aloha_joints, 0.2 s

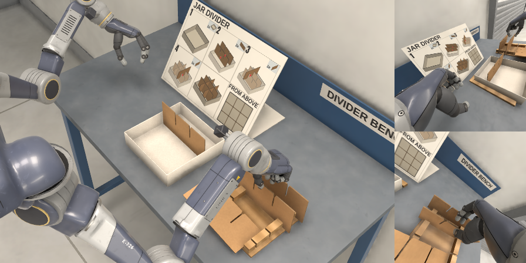R joints 53 50 -47 87 35 -83 7, 572 -356 127, 0 0 -100, 100 -6 0, 18, tips 15 30 125, 24 63 125, 6 63 125, -10 40 66, -21 39 59. L joints 19 56 5 58 46 -102 -34, 601 233 162, -17 -41 -89, -82 57 -11, 41, tips 15 -19 124, 21 -75 125, 4 -75 125, -12 -76 122, -27 -78 109. Torso joints 605. Base. Camera -67 -786 1074, 47 51 -72, 74 -68 0
[0.330, 0.975, 0.090, 1.016, 0.807, -1.782, -0.596, 0.43, 0.015, -0.019, 0.124, 0.021, -0.075, 0.125, 0.004, -0.075, 0.125, -0.012, -0.076, 0.122, -0.027, -0.078, 0.109, 0.920, 0.875, -0.818, 1.527, 0.614, -1.445, 0.118, 0.19, 0.015, 0.030, 0.125, 0.024, 0.063, 0.125, 0.006, 0.063, 0.125, -0.010, 0.040, 0.066, -0.021, 0.039, 0.059, 0.605, 0.000, 0.000, 0.000]

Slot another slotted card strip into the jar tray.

[0.330, 0.975, 0.090, 1.016, 0.807, -1.781, -0.596, 0.43, 0.015, -0.019, 0.124, 0.021, -0.076, 0.125, 0.004, -0.075, 0.125, -0.012, -0.076, 0.122, -0.027, -0.078, 0.109, 0.919, 0.864, -0.822, 1.514, 0.607, -1.426, 0.110, 0.19, 0.015, 0.030, 0.125, 0.024, 0.063, 0.125, 0.006, 0.063, 0.125, -0.010, 0.040, 0.066, -0.021, 0.040, 0.059, 0.605, 0.000, 0.000, 0.000]
